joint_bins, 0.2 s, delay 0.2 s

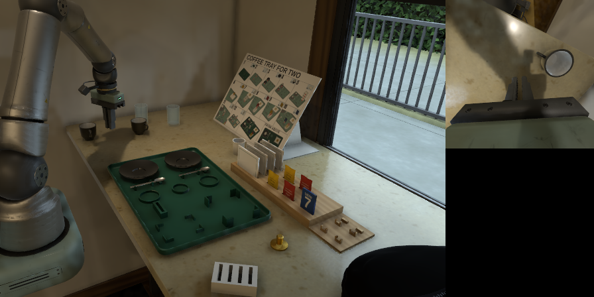R joints -51 26 2 102 -1 52 25, 346 402 63, 0 0 -100, -48 88 0, 8. Torso joints 521. Base. Camera 39 -834 566, 48 77 -43, 86 -51 3

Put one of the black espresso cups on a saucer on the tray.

141 137 136 108 123 139 82 112 128 128 128 128
